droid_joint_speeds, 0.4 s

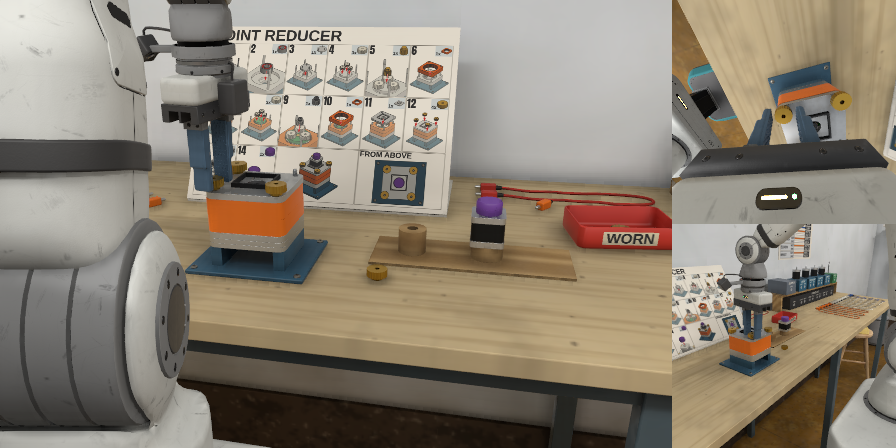R joints -12 8 120 0 51 112, 460 87 120, 0 0 -100, 99 -17 0, 32. Torso joints 405. Base. Camera -222 -220 334, 91 21 -35, 22 -97 -1

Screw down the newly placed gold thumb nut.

[0.00, 0.00, 0.00, 0.00, 0.00, -1.94, 0.71, 0.000, 0.000, 0.000, 0.000]
